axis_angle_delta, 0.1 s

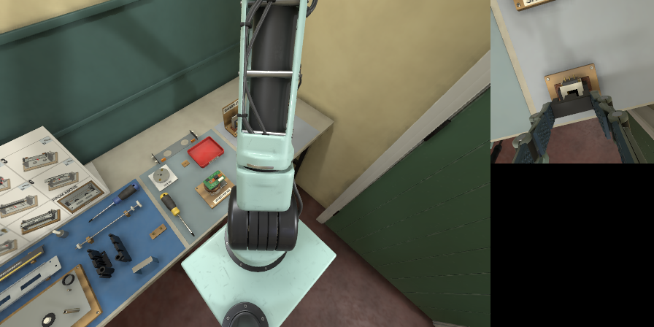R 274 -334 109, 0 1 -100, 2 -100 -1, 54. Base. Camera -29 89 744, 39 -35 -85, -67 -74 0

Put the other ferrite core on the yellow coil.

position: -0.1 -0.4 -1.0; rotation: -0.78 -0.58 -0.25 0.5; gripper: 4.5
base: 0.0 0.0 0.0
